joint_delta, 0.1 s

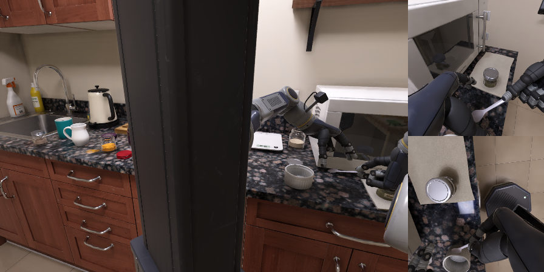R joints -15 5 5 94 24 -89 110, 417 -29 106, 15 88 -45, -6 -45 -89, 0, tips 15 38 124, 17 51 125, 6 45 62, -10 43 56, -22 42 51. L joints 87 -17 -75 96 29 -70 -21, 433 43 114, -12 -55 -82, -98 21 0, 96, tips 15 12 123, 24 -106 124, 6 -106 125, -10 -40 66, -22 -39 59. Torso joints 825. Base. Camera -232 -213 409, 54 77 -35, 82 -57 -1

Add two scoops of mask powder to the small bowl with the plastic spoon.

R500499500503500498501500t502508498i501492497m500499501r500499500l500500500 L423453631554493468461498t500496502i500505502m500505500r500499500l500500500 T499 B500500500
